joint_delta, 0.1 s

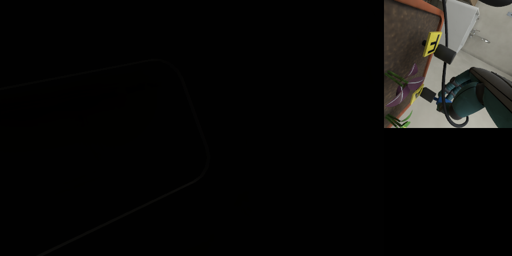R joints 141 -72 125 52 -50 -47 12, 732 283 975, 91 12 -39, -14 99 -2, 7, tips 11 28 104, 21 46 105, 4 48 105. Torso joints 534. Base. Camera -14 125 1544, 71 -32 -63, -41 -91 0

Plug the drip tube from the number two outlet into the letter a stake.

R505491502493501503500493t504523490i495484493m500492496 B500500500
